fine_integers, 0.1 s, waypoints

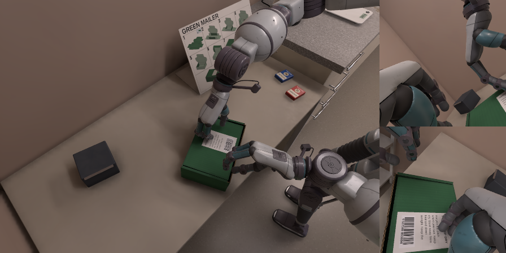R 508 342 907, -10 -18 -98, 23 95 -19, 48, tips 22 25 153, 30 91 155, 6 95 156. L 375 462 957, 59 41 -69, -68 -20 -70, 19, tips 22 -38 153, 30 -77 154, 6 -77 155. Base. Camera 284 819 1628, 34 -48 -81, -81 -59 0
50847,34166,90737,-3638,-30325,2888,4805,2169,2457,15334,2991,9100,15456,587,9504,15567,37516,46206,95684,-19564,13278,-3595,1906,2169,-3766,15319,2956,-7722,15442,583,-7704,15475,0,0,0

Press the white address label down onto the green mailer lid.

48490,33447,90343,-3239,-30211,3092,4724,2184,2451,15337,2980,9184,15511,687,9304,15567,37323,46350,95648,-19559,13234,-3552,1899,2159,-3820,15308,2955,-7798,15392,586,-7619,15441,-30,-24,3
